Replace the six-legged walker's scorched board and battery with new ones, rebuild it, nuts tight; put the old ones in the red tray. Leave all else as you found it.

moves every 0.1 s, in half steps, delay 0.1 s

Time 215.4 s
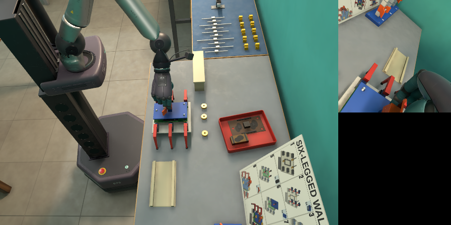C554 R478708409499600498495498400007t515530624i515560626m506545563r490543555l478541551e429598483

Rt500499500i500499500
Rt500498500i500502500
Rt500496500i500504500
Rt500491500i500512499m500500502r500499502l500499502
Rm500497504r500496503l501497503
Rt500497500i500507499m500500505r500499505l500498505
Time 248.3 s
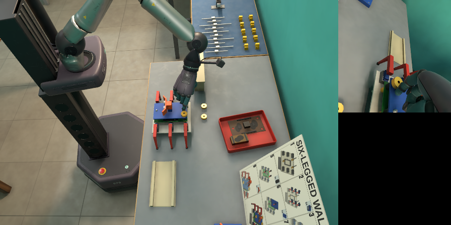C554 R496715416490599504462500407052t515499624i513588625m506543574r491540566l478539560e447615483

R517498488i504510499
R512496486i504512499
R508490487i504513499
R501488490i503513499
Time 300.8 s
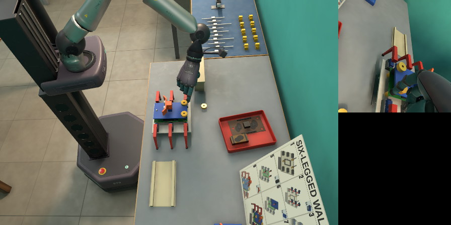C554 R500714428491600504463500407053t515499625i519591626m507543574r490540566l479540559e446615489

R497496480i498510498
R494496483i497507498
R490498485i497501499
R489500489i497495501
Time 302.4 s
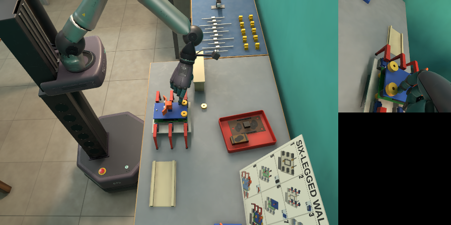C554 R493714426491600504463500407054t515499625i512594625m507543574r490540566l479540559e443612489

R500500516
R504500516i503496501
R504498512i502500501
R507498507i501505500
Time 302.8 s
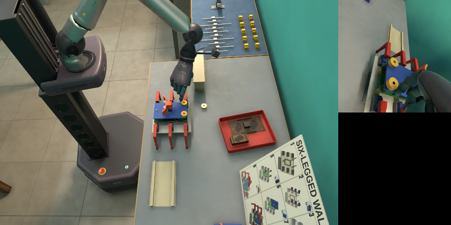C554 R493714429491600504463500407051t515499625i514587626m507543574r490540566l479540559e443612490

R510500503i501507500
R512500498i500507499
R514500496i501506499
R513500492i502506499
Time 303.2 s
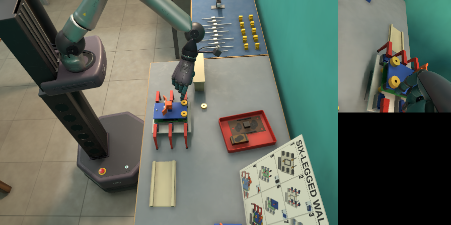C554 R495714430491599504462500407053t515499625i514591626m507543574r490540566l479540559e443613491

R515500490
R517500488i505506500
R518500486i506507499
R514498484i506509499
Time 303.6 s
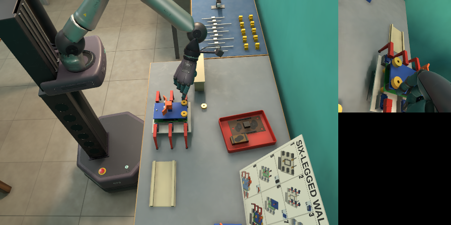C554 R497714430490599504461500408052t515499625i512589626m507543574r490540566l479540559e445614490

R508494485i507511499
R504488487i507513499
R501482490i507514498
R497480490i504515498
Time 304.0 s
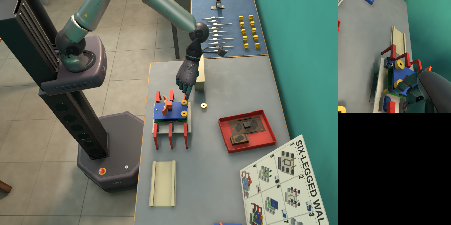C554 R499714429491599504462500408051t515499625i516588626m507543574r490540566l479540559e445615489

R495482493i503514497
R495484493i501513497
R497486492i497507498
R498490498i494494501
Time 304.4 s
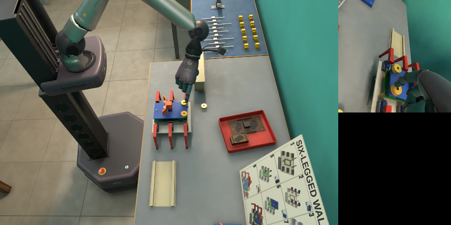C554 R499711428491600504463500407058t515499625i521602624m507543574r490540566l479540559e444613489

Ri495491502
hold
hold
R489492481499500496500t500502500i499497500
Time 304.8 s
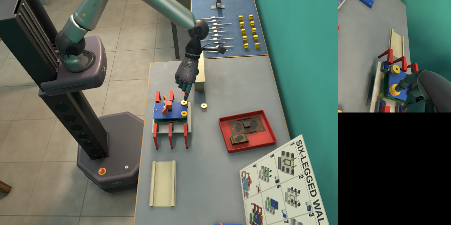C554 R499710428491600504463500407055t515499625i516596625m507543574r490540566l479540559e444613489

R479488460497500492500t500511500i499488500
R466494438494500487500t500511500i500488500e484476482
R461508431494500485500t500511500i500488500
R469526448t500510500i500488500
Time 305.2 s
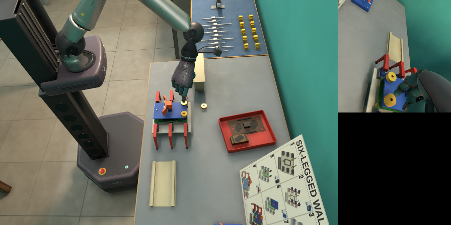C554 R495709421496600502463500407040t515509625i515584625m507543574r490540566l479540559e442610487

R484536470497500494500t500510500i500489500
R494530489t500509500i500495500
Rt500499500i500498500
Rt500503499i500493499m500500499r500500499l500500499
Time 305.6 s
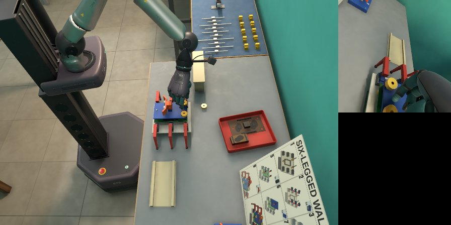C554 R493714415500600500463500407024t515520625i515573626m507543574r490540566l479540559e443611486

Rt500500499i500498500m500500501r501500500l500499500
Rt500506499i500495499m499500500r500500499
Rt500504500i500496500m500500501r500500501l500500501
hold
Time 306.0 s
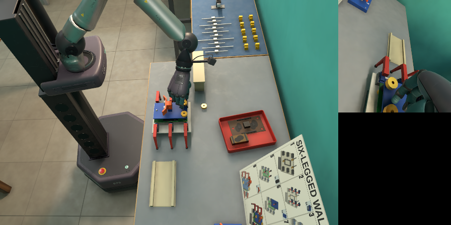C554 R492714415500600500463500407021t515521624i515570625m506543574r490540566l479539559e443611486

Rt500503501
Rt500503500i500496500
Rt500504500i500496500
Rt500505500i500498500
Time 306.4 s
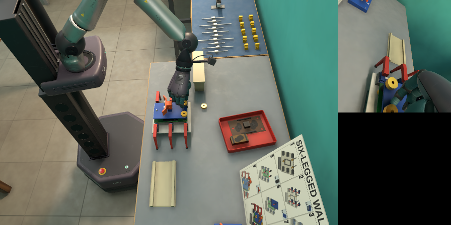C554 R492714415500600500463500407014t515526624i515565625m507543574r490540566l478539560e443611486

Ri500501500
Rt499500500i500498500
Rt500504499i501493499m500500499r500500499l500500499
Rt501508498i502488497m500500497r500500497l501500497
Rt501510497i502487496
Rt501510497m500500497r500500497
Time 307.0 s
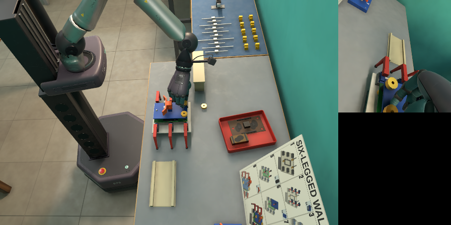C554 R492714415500600500463500407010t515528624i515564626m507543573r490540565l479539559e443611486

Rt500511497i501488496m500500497r500500497l501500497
Rm500500497
Rt500508499i501491498m500500497r500500497
Rt500509498i501490498m500500497r500500497l500500498
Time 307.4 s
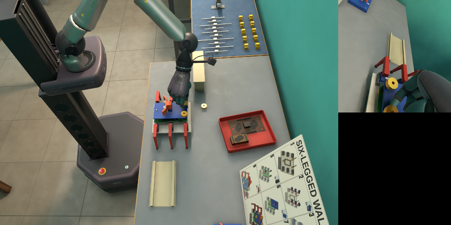C554 R493714415500600500463500407009t515529624i515563625m507543569r490540561l479539555e443611486

Rt501510497i502489497m500500497l500500498
Rt501509498i502490497m500500497r500501497l500500498
Rt501510497i502488496m500500497l500501498
Rt500509498i501490497m500501498
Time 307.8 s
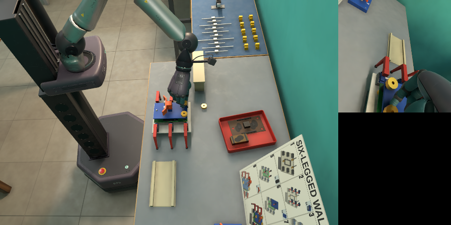C554 R493714415500600500463500407009t516529624i516563626m507544566r490540559l479539553e443611486

Rt500505499i501493498r499501499
Rt500506499i501492498r499502500l500501500
Rt500508498i501491497
Rt500505499i500494499m499500501
Rt500506498i501493498r500500501l500500501
Rt500507498i501491498
Rt500504499i501493498m500500501
Rm500500502l501500501
Rr500500501
Rt500505499
Rt501511497i502489497
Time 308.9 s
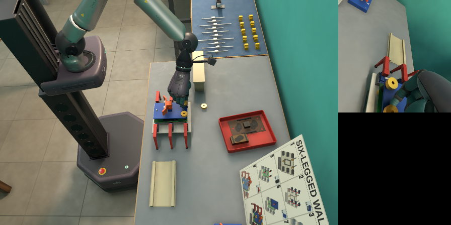C554 R493714415500600500463500407011t516528624i515564626m506544566r490542558l479541553e443611486

Rt500500499i500500499m500500501r500500501l500500501
Rt500495500i500505500m500500502r500500502l500499502
Rt496495500i504504500m500500503
Rt490498500i509501500m500500503r500499502l500500502
Rt485504500i513496500r500499502
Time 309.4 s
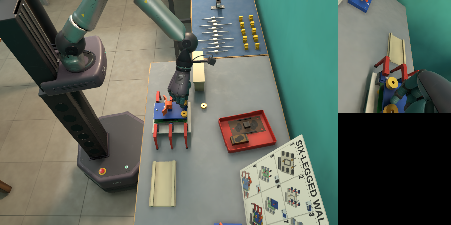C554 R492714416500600500463500407015t515525624i517567625m506544568r490542561l478540555e443611486

Rt486507500i512493500m500500502l501500502
Rt494509500i506492500r500500502
Rt503511500i499490499
Rt509513499i493487497m500500501
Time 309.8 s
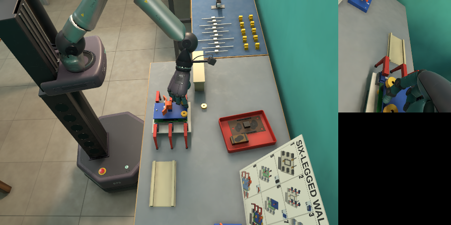C554 R492714416500600500463500407007t499530624i531561626m506544571r490541563l479540557e443611486

Rt512508500
Rt511507499i495493497m500500501l500500501
Rt511507499i495493497r500500501
Rt510508498i494493497m500500501
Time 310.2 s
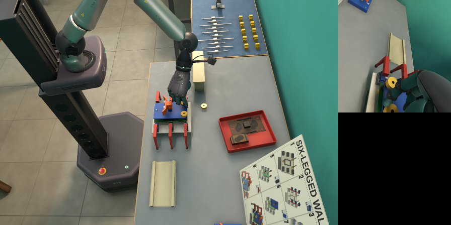C554 R493714416500600500463500407002t504533625i528556625m506544572r490541564l479540557e443611486

Rt511508497i494493496
Rt512509497i494493496
Rt512510496i494492496
R494498499500502500500t512511497i495492497
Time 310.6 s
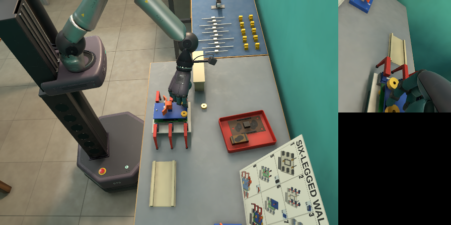C554 R493715415500600500463500407005t507532624i523559625m506544572r490541565l479540558e443611486

Ri496491497
Rt507498500i496503500
Rt505496500i496505500
Rt504494500i497507500
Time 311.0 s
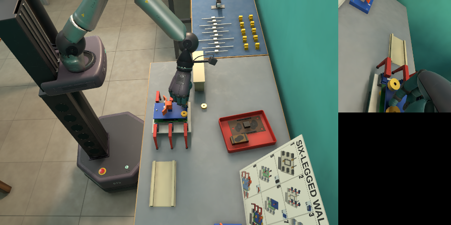C554 R494714415501600500463500407008t514530624i517561625m506544572r490541565l479540558e443611486

Rt498495500i500505500
Rt492498500i507502500
Rt486503500i513497500
Rt484507500i515493500
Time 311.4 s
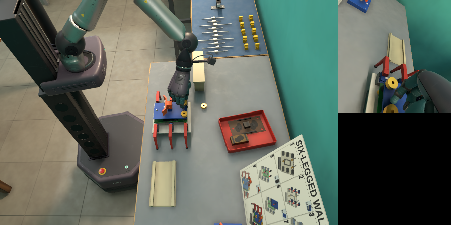C554 R493714415500600500462500407017t515524624i517568625m506544572r490541565l479540558e443611486

Rt490508500i510492500
Rt499510500i502491499
Rt507512499i495488498
Rt510513498i492487496
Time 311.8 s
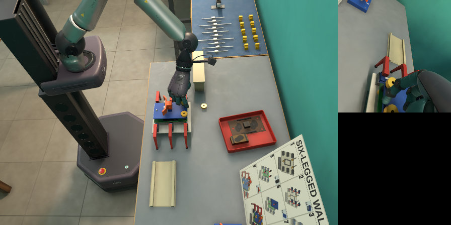C554 R493714415500600500462500407005t500532624i531559625m506544572r490541565l479540558e443611486

Rt510508499i494492497
Rt511507499i495493497
Ri495494497
Rt512507498i494494497
Rt514508497i494494496
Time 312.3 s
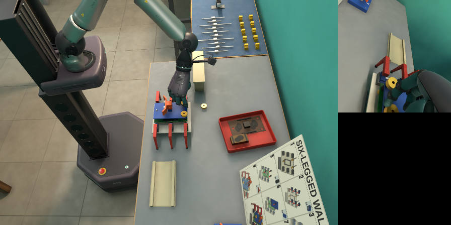C554 R493714416500600500462500407002t503534624i526557625m506544572r490541565l479540558e443611486

Rt515508497i494493497
Rt516509497i494492497
hold
Rt516511498
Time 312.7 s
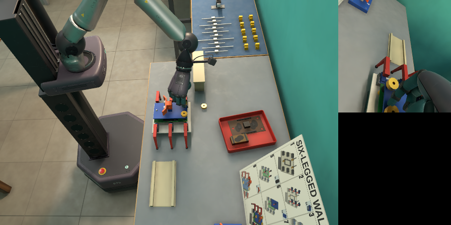C554 R493715415500600500463500407007t505531623i519560625m506544572r490541565l479540558e443611486

Rt512509498i499492497
Rt512501500i498500499
Rt512495501i497507500
Rt511495501
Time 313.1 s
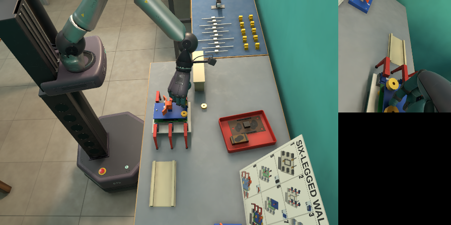C554 R493715415500600500463500407009t506529623i517561625m506544573r490541565l479540558e443611486

hold
Rt500497500
Rt499499500i500501500
Rt500501500
Rt500501500
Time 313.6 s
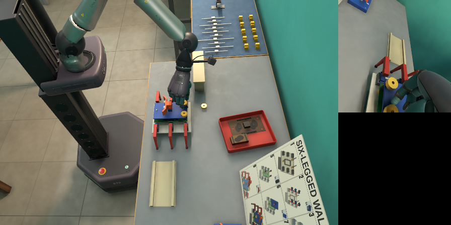C554 R493714415500600500462500407017t517524624i515567625m506544573r490541565l479540558e443611486

Rt499500500i500501500m500500501r500499501l500499501
hold
R498494500t499498500i500503500m500500501
R500478500500498500500t499498500m500499501r500500501
R509468505500492500500
R526472517500480500500
R544486531500468500500
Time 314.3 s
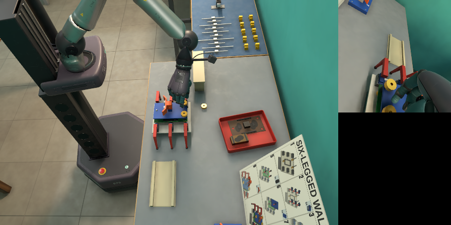C554 R493712416500600500463500407019t515523624i515570625m506544574r490540566l478539559e442610486

R555504537500460500500
R558522539502456500500
R558542539502456500500
R555560537502458498500
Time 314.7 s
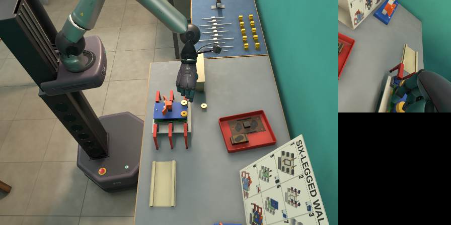C554 R501711421500600500482500402020t515523624i515571625m506543574r490541566l478539559e441610487

R549580532500464498500
R537588523500472498500
R520582514500482498500
R509564505
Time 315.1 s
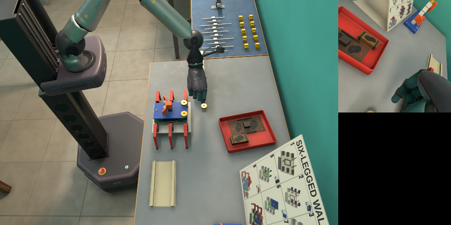C554 R511724428500600500508500400020t515523624i515571625m506543574r490541566l478539559e447616489

R500536500
hold
R498504498500500500500
hold
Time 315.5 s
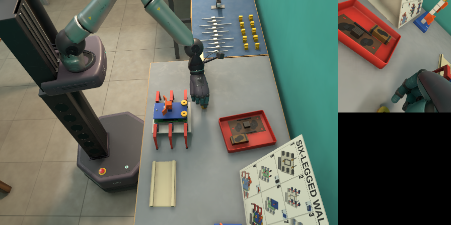C554 R513733428500600500512500401020t515523624i515571625m506543574r490541566l478539559e450622490

hold
R500510500
R500524500
R500532500
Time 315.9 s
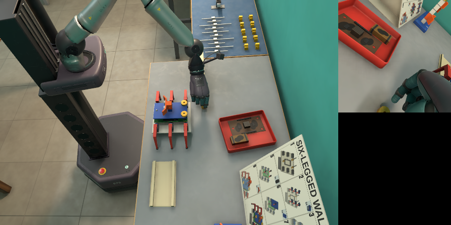C554 R513733428500600500512500401020t515523624i515571625m506543574r490541566l478539559e451622490

R500532500
R498520500
hold
R498502498
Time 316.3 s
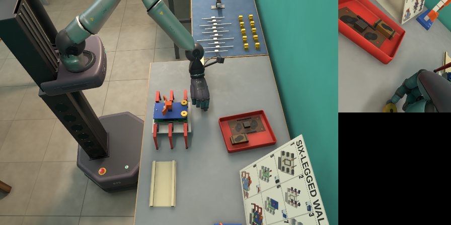C554 R513739428500600500512500401020t515523624i515571625m506543574r490541566l478539559e453626490

hold
hold
Rt500505500i500495500
hold
Rt500505500i500495500
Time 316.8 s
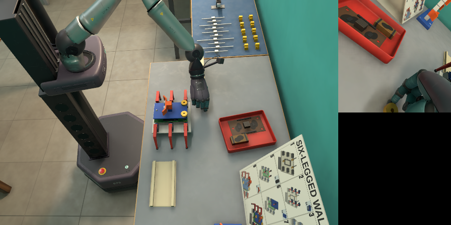C554 R513739428500600500512500401019t515523624i515571625m506543574r490541566l478539559e453626490

Rt500504500i500495500
Rt500503500i500495500
Rt500503500i500494500
Ri500496499
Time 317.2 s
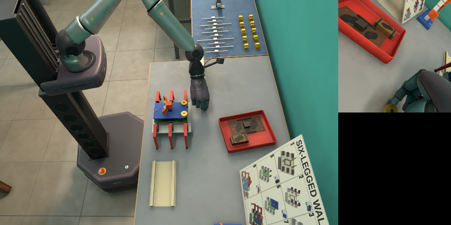C554 R513739428500600500512500401011t515528624i515565626m506543574r490541566l478539559e453626490

Rt500506498i501493497m500500498r500500498l501500499
Rt501511497i502489496m500500497r500500497l501500497
Rm500500497
Rt501512497m500500497r500500497
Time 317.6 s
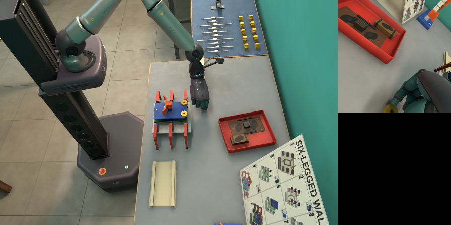C554 R513739428500600500512500401009t515529624i515563625m506543573r490541565l479539558e453626490

Rm500500497r500500497l501500498
Rm500500497l501501498
Rm500500497r500500497l500500498
Rm500500497l500500498
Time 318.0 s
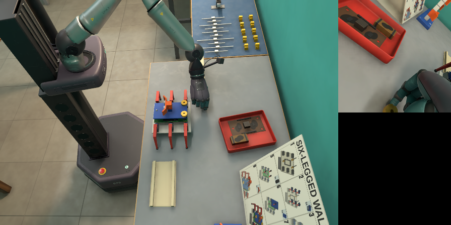C554 R513739428500600500512500401009t516529624i516563625m507543569r490540561l479540555e453626490

R500490500
R500480498m500500497r500501497l500501498
R496458497
R489438493
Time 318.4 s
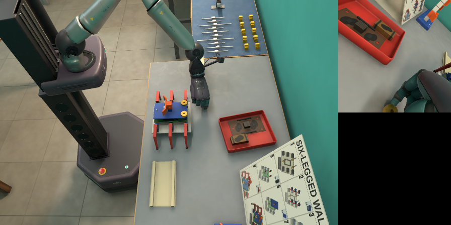C554 R513737428500600500512500401009t516529624i516563625m507544565r490541558l479540553e453625490

R473414491m500501498r499501499l500501499e456434490
R456400486e442420487
R437394478e427412485
R422396472r500501499l500501499
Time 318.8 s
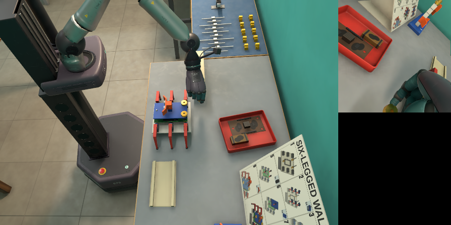C554 R508722427500600500512500401009t516529624i516563625m507544563r490542557l478541551e446615489

R411402467
R407410466
R398424461
R389438456
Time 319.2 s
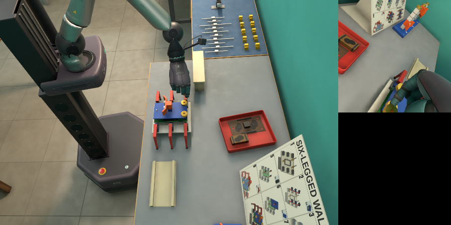C554 R493705421500600500512500401009t516529624i516563625m507545563r490542556l478542551e430600486

R381462453
R381488453
R398528461
R421558468
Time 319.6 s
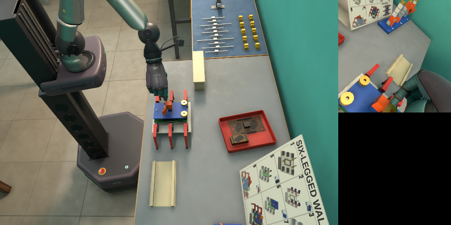C554 R472699413500600500512500401009t516529624i516563625m507545563r490542556l478542551e415590482

R451570478
R474562487
R489538495
R496516499
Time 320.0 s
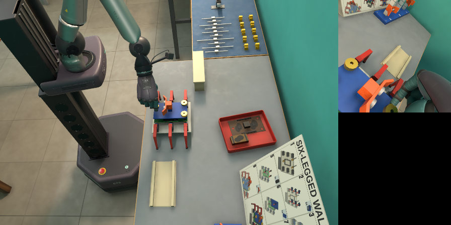C554 R464711410500600500512500401009t516529624i516563625m507545563r490542556l478542551e420593483

hold
hold
hold
R500498498500500502500
R502498498
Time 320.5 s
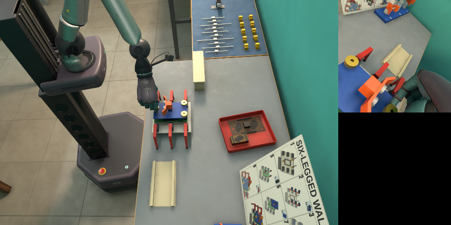C554 R464712410500600500512500401009t516529624i516563625m507545563r490542556l478542551e422594484

R500500498
hold
R498504500
R498504500
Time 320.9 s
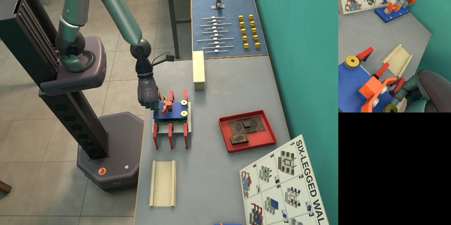C554 R464712410499600500512500401009t516529624i516563625m507545563r490542556l478542551e423594483

R498506500
R498508498500502500500
R498506498500514500500
R498502498500526500500e515510504
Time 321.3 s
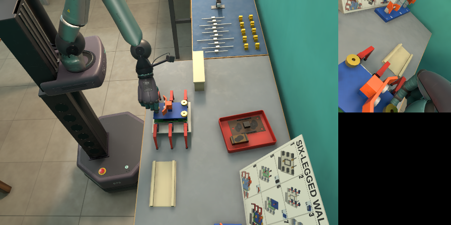C554 R464713410499600500512500401009t516529624i516563625m507545563r490542556l478542551e424595484

R498500500500536500500
R498498500500540500500
R498498500500542500500
R498500500500540500500
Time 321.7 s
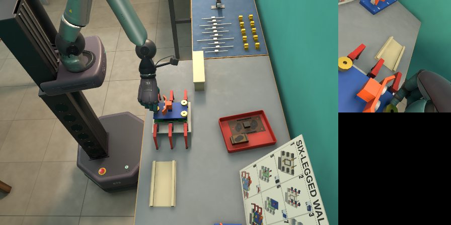C554 R464714410499600500493500400009t515529624i516563625m507545563r490542556l478542551e427597485

R498500498500540500500
R498498498500538500500
R500498498500526500500
R498498498500514500500
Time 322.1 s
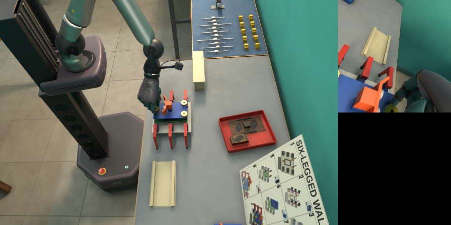C554 R464714410499600500471500404009t515530624i516563625m507545563r490542556l478542551e431600486

hold
hold
hold
R498500500t501506499i500495499
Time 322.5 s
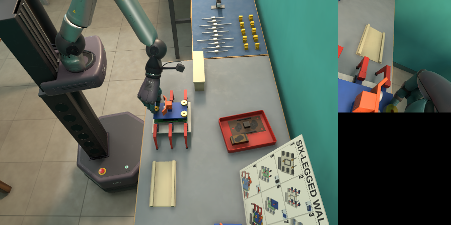C554 R464714410499600500463500407009t515529624i516563625m507545563r490542556l478542551e432601486

R498500502500500498500t499500500i500500501
R501500510497500494500t500498500i500502500
R504502518497500492500t500496500i500504500e489496511
R508504529496500488500t500489500i500510499m500500502r500499502l500499501
R509504539496500488500t500479500i500522498m500499506r500497503l501497503
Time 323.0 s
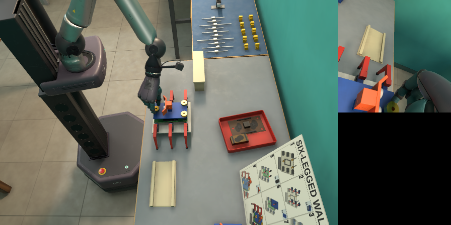C554 R465714411502600499462500407016t514527624i515570626m507545563r490542556l478542551e431601487

R502504548497500490500t501474500i501528497m500500507r500498506l500499504
R493502553i501524497m500500506r500499504l501498504
R488498546i501516498m500500506r500500503l501499506
R490498534t500497500i500505499r500500502
